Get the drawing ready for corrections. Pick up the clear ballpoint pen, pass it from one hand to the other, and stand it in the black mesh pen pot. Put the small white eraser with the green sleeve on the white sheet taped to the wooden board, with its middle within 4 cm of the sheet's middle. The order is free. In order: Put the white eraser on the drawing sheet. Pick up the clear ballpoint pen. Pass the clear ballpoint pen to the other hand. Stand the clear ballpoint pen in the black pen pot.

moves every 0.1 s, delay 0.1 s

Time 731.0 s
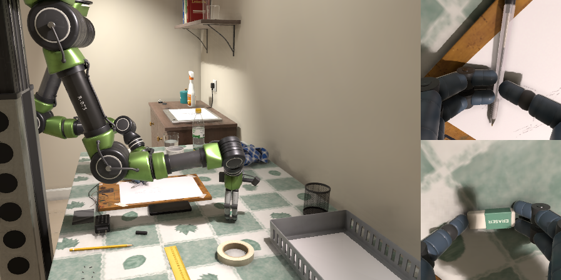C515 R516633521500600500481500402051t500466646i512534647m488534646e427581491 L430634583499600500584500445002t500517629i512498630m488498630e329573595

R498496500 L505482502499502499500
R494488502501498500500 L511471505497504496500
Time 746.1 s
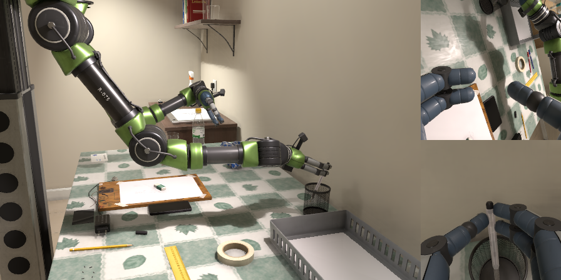C515 R589599524593535511511500401004t500490645i512511646m488510647e453569492 L507572594543560432480433429032t500526629i512477630m488476630e410575611

R497516499
R499507500
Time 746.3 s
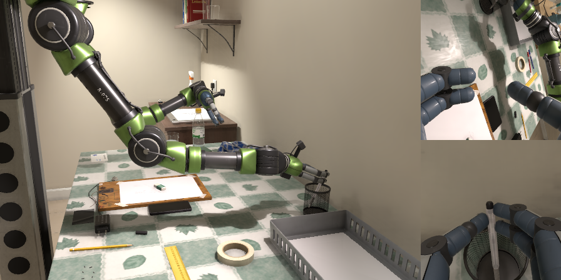C515 R588604524593535511511500401004t500490645i512511646m488510647e453569492 L507572594543560432480433429032t500526629i512477630m488476630e410575611

R499502500
hold
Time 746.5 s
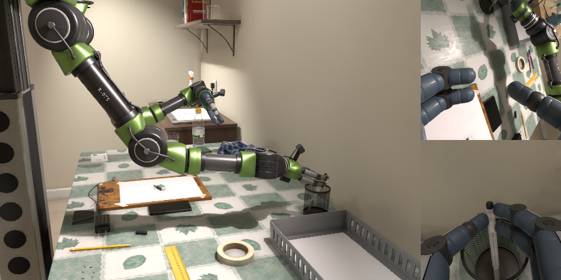C515 R588606523593535510511500401004t500490645i512511646m488510647e453569492 L507572594543560432480433429032t500526629i512477630m488476630e410575611

hold
hold
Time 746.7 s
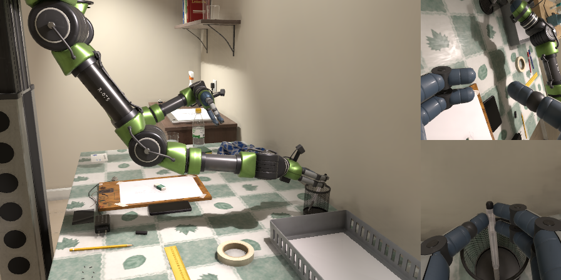C515 R588606523593535511511500401004t500490645i512511646m488510647e453569492 L507572594543559432480433429032t500526629i512477630m488476630e410575611

hold
R499500500
R499502500
R499504500
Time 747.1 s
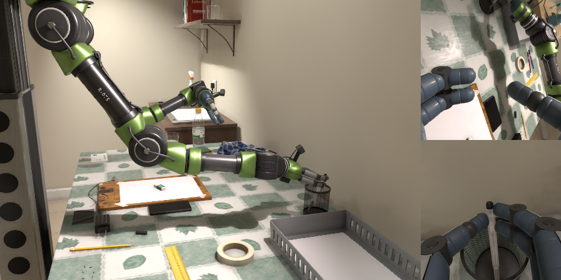C515 R588607523593535511511500401004t500490645i512511646m488510647e453569492 L507572594543559432480433429032t500526629i512477630m488476630e410575611

R499504500
R499499500
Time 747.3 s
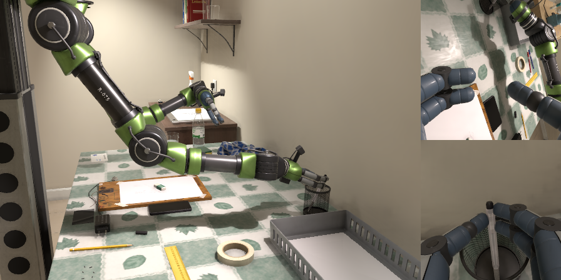C515 R588607523593535511511500401004t500490645i512511646m488510647e453569492 L507572594543559432480433429032t500526629i512477630m488476630e410575611

hold
hold
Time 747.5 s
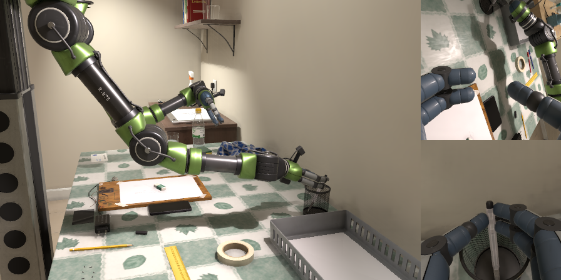C515 R588607524593534510511500401004t500490645i512511646m488510647e454568492 L507572594543559432480433429032t500526629i512477630m488476630e410575611

hold
hold
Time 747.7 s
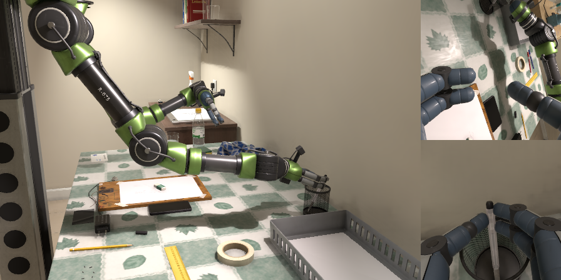C515 R588607524593535511511500401004t500490645i512511646m488510647e454568492 L507572594543559432480433429032t500526629i512477630m488476630e410575611

hold
Rt500507497
Rt500503499i500497499m500496499
Rt500499500i500501500m500501500
Rt500498500i500502500m500502500
Rt500497500i500503500m500503500
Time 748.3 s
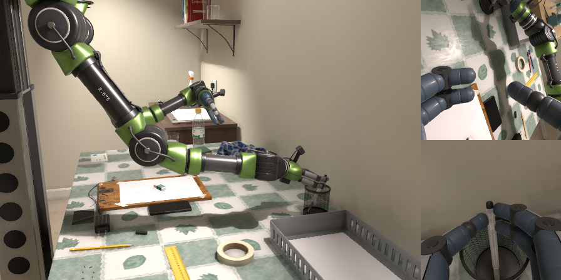C515 R588607524593535511511500401005t500489645i512511646m488511647e454568492 L507572594543559432480433429032t500526629i512477630m488476630e410575611

Rt500497500i500504500m500504500
Rt500492500i500508500m500509500
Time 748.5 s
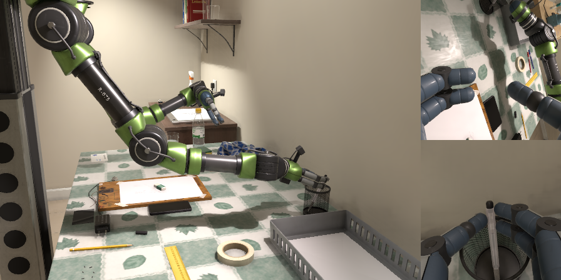C515 R588607524593535511511500401008t500487645i512513646m488512647e454569492 L507572594543559432480433429032t500526629i512477630m488476630e410575611

Rt500490500i500509500m500510499
hold
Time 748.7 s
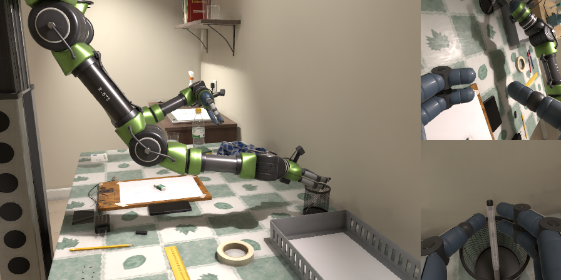C515 R588607524593535511511500401014t500484645i512516646m488516647e454569492 L507572594543560432480433429032t500526629i512477630m488476630e410575611

Rm500504500
hold
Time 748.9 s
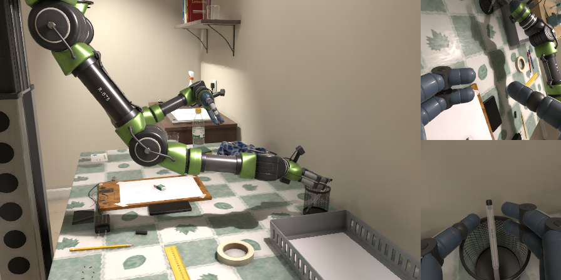C515 R588607524593535511511500401026t500478645i512521646m488522646e454569492 L507572594543559432480433429032t500526629i512477630m488476630e410575611

R498497500
R495495500
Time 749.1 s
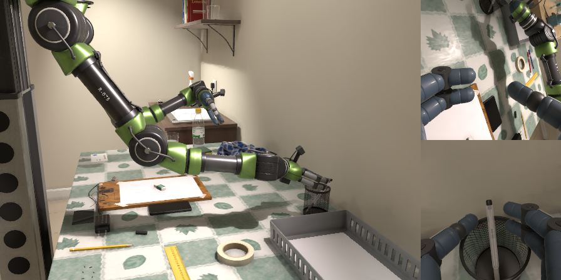C515 R588607524593535511511500401029t500476645i512523647m488523647e454569492 L507572594543559432480433429032t500526629i512477630m488476630e410575611

R491492499
R485488498
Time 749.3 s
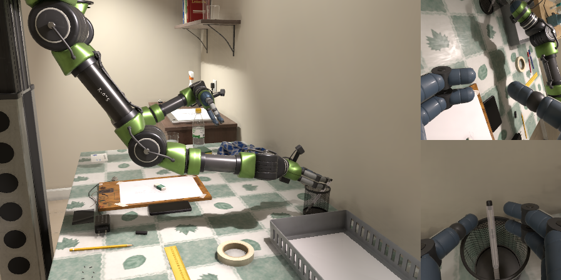C515 R587606524593535511511500401030t500476645i512523647m488523647e453569492 L507572594543560432480433429032t500526629i512477630m488476630e410575611

R479482497
R474475497
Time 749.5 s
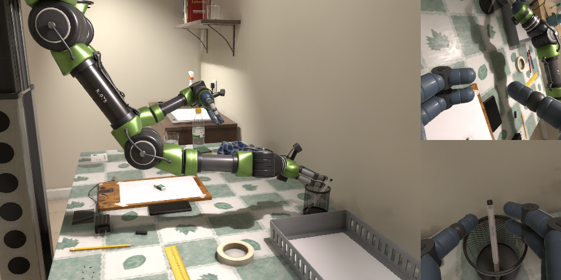C515 R585604523593535511511500401030t500476645i512523647m488523647e450571492 L507572594543559432480433429032t500526629i512477630m488476630e410575611

R469470496
R464466496
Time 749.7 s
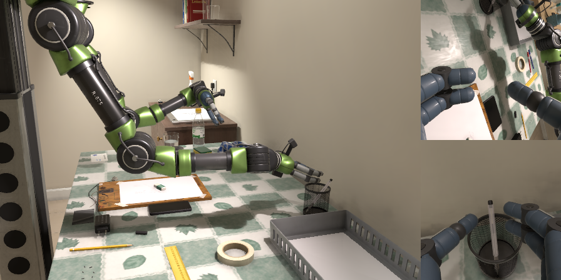C515 R580600523593535511511500401030t500476645i512523647m488523647e445573491 L507572594543559432480433429032t500526629i512477630m488476630e410575611

R463465496
R464466496
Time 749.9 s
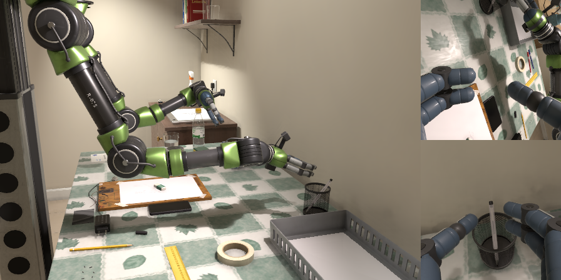C515 R574594522593535511511500401030t500476645i512523647m488523647e439576491 L507572594543559432480433429032t500526629i512477630m488476630e410575611

R471472497
R479480497
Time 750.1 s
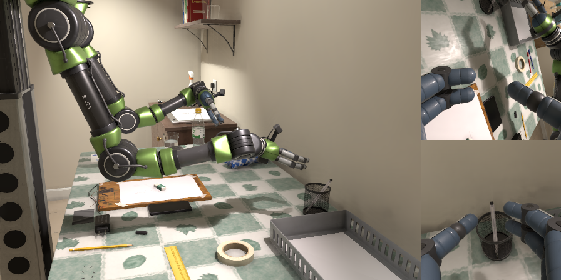C515 R567588521593535511511500401030t500476645i512523647m488523647e433579490 L507572594543559432480433429032t500526629i512477630m488476630e410575611

R487488498
hold
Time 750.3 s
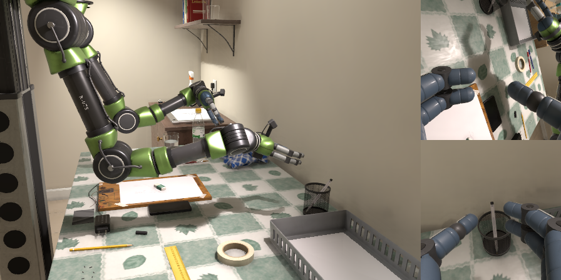C515 R564585521593535511511500401030t500476645i512523647m488523647e429580490 L507572594543559432480433429032t500526629i512477630m488476630e410575611

hold
R499499500
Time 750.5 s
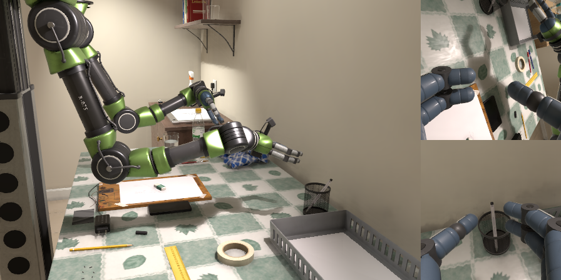C515 R563584521593535511511500401030t500476645i512523647m488523647e428580490 L507572594543559432480433429032t500526629i512477630m488476630e410575611

hold
hold
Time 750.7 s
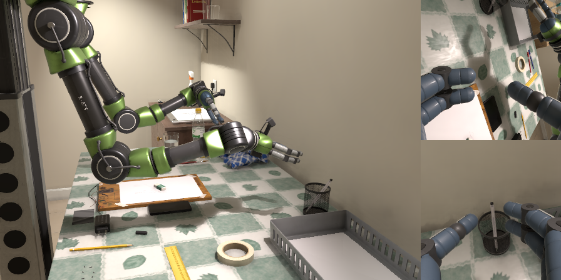C515 R563584521593535511511500401030t500476645i512523647m488523647e428580490 L507572594543559432480433429032t500526629i512477630m488476630e410575611

hold
hold
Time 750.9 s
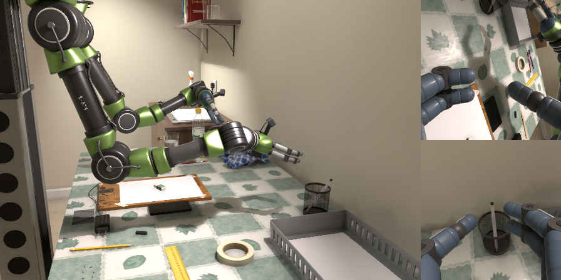C515 R563584521593535511511500401030t500476645i512523647m488523647e428580490 L507572594543559432480433429032t500526629i512477630m488476630e410575611

hold
hold
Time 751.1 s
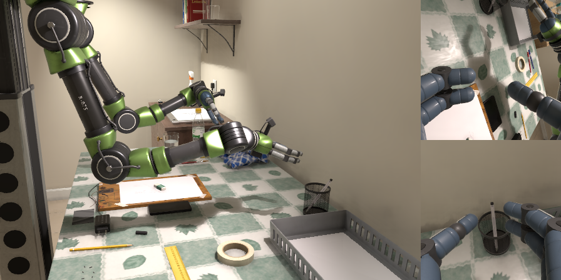C515 R563584521593535511511500401030t500476645i512523647m488523647e428580490 L507572594543559432480433429032t500526629i512477630m488476630e410575611

done
